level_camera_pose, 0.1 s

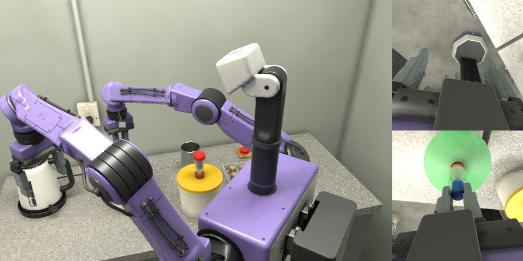R -282 708 1109, 0 100 0, 85 0 53, 21. L -392 560 727, 0 100 0, 55 0 83, 94. Base. Camera 977, -1 50 86, 100 2 0
R430677527500600500585500553021 L402640432500600500555500583094 B500500500

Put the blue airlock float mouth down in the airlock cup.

R430678527500600500585500553015
